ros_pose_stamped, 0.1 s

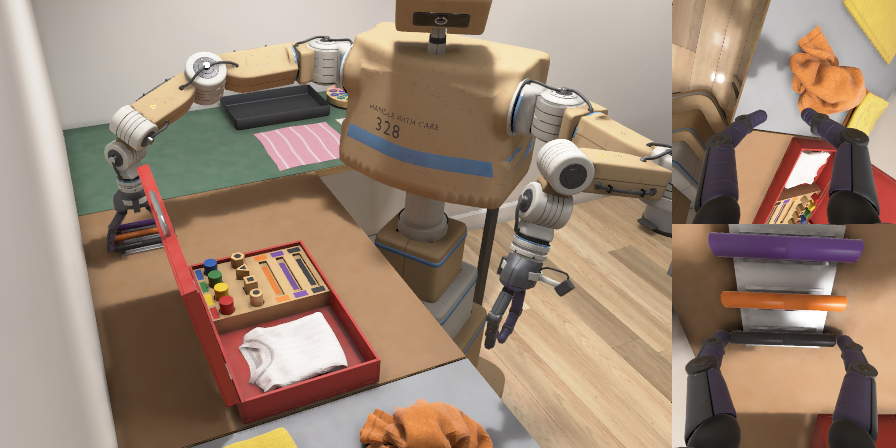R 471 -506 23, 0 0 -100, -82 58 0, 126, tips 0 -73 146, 0 72 147. L 452 351 147, 43 -4 -90, 89 -10 44, 40, tips 0 28 146, 0 -28 147. Base. Camera 1283 555 905, -70 -45 -55, -54 84 1
right_pose: {position: {x: 0.4713, y: -0.5058, z: 0.0226}, orientation: {x: 0.459, y: -0.888, z: 0.001, w: 0.000}}
right_gripper: {position: 0.1261}
right_thumb: {thumb_x: 0.0000, thumb_y: -0.0728, thumb_z: 0.1459}
right_index: {index_x: 0.0000, index_y: 0.0725, index_z: 0.1468}
left_pose: {position: {x: 0.4517, y: 0.3509, z: 0.1465}, orientation: {x: 0.725, y: 0.651, z: 0.154, w: 0.162}}
left_gripper: {position: 0.0397}
left_thumb: {thumb_x: 0.0000, thumb_y: 0.0284, thumb_z: 0.1460}
left_index: {index_x: 0.0000, index_y: -0.0278, index_z: 0.1466}
base: {forward: 0.0000, left: 0.0000, turn_left: 0.000}

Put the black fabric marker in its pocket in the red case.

right_gripper: {position: 0.1180}
right_thumb: {thumb_x: 0.0000, thumb_y: -0.0668, thumb_z: 0.1459}
right_index: {index_x: 0.0000, index_y: 0.0677, index_z: 0.1469}
left_pose: {position: {x: 0.4516, y: 0.3507, z: 0.1466}, orientation: {x: 0.725, y: 0.651, z: 0.154, w: 0.162}}
left_gripper: {position: 0.0398}
left_thumb: {thumb_x: 0.0000, thumb_y: 0.0286, thumb_z: 0.1460}
left_index: {index_x: 0.0000, index_y: -0.0284, index_z: 0.1465}
